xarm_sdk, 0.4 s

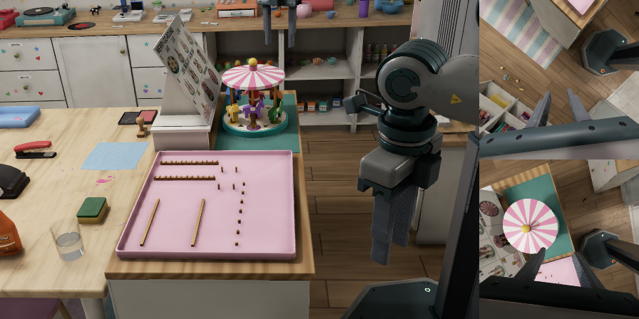R 377 -529 1093, 0 0 -100, -81 59 0, 70. L 397 472 1095, 0 0 -100, -78 -63 0, 42. Base. Camera 647 1000 1570, -7 -86 -50, -99 11 -5
right.set_servo_cartesian([377.2, -528.5, 1093.4, 179.9, 0.1, -126.1])
right.set_gripper_position(462)
left.set_servo_cartesian([396.5, 472.4, 1094.9, -179.9, 0.0, -51.1])
left.set_gripper_position(276)
base.move(0.0, 0.0, 0.0)

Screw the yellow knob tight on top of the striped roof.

finish()
